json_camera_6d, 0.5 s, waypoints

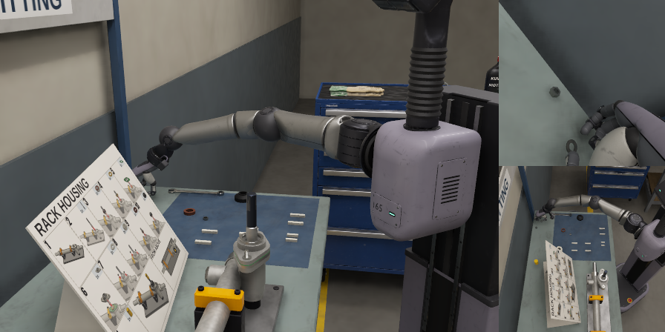R -314 89 1536, 1 95 31, -99 -4 14, 15, tips 14 20 91, 14 58 92, 5 37 62, -8 34 55. Base. Camera 572, -1 -95 -31
{"arm": {"position": [-0.314, 0.089, 1.536], "rotation": [-0.148, 0.311, -0.939, -0.989, -0.040, 0.143], "gripper": 0.015, "thumb": [0.014, 0.020, 0.091], "index": [0.014, 0.058, 0.092], "middle": [0.005, 0.037, 0.062], "ring": [-0.008, 0.034, 0.055]}, "base": [0.000, 0.000, 0.000]}

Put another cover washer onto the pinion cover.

{"arm": {"position": [-0.313, 0.099, 1.539], "rotation": [-0.148, 0.311, -0.939, -0.989, -0.040, 0.142], "gripper": 0.015, "thumb": [0.014, 0.021, 0.091], "index": [0.014, 0.058, 0.092], "middle": [0.005, 0.036, 0.062], "ring": [-0.008, 0.034, 0.055]}, "base": [0.000, 0.000, 0.000]}
